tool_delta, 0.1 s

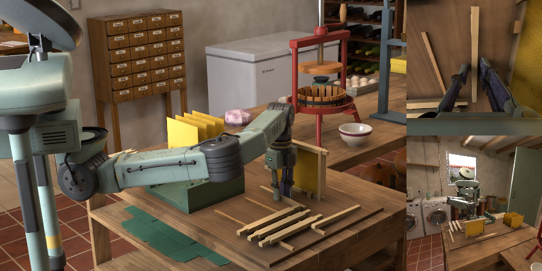R 199 731 1631, 0 100 0, 83 0 56, 24. Base. Camera 1583, -2 31 95, 100 5 0

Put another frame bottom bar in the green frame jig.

R500500500500500500476 B500500500
